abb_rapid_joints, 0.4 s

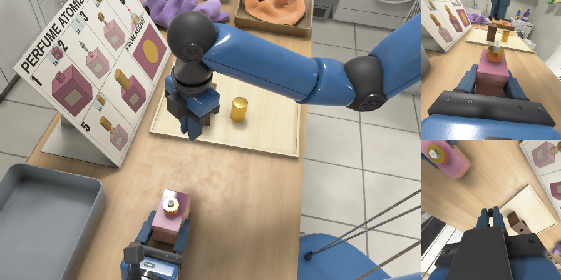R joints -20 29 86 0 -115 -41, 561 -44 137, 0 -1 -100, 87 -48 0, 14. L joints 15 27 39 72 -95 65, 551 121 44, 5 -97 -24, -100 -5 0, 56. Torso joints 758. Base. Camera 423 382 703, 13 -58 -80, -96 -29 5
T_ROB_R: MoveAbsJ [-19.8,28.9,85.6,-0.3,-114.7,-41.3], vmax, fine, tool0;
T_ROB_R: g_MoveTo 13.6;
T_ROB_L: MoveAbsJ [14.8,27.3,39.5,72.4,-95.3,64.6], vmax, fine, tool0;
T_ROB_L: g_MoveTo 56.4;
Set_torso [758.3];
Set_base [0.0,0.0,0.0];

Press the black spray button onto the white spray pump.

T_ROB_R: MoveAbsJ [-27.7,33.1,78.7,-0.3,-111.7,-45.7], vmax, fine, tool0;
T_ROB_R: g_MoveTo 7.7;
T_ROB_L: MoveAbsJ [14.8,27.3,39.5,72.3,-95.3,64.7], vmax, fine, tool0;
T_ROB_L: g_MoveTo 50.3;
Set_base [0.2,-0.1,0.0];
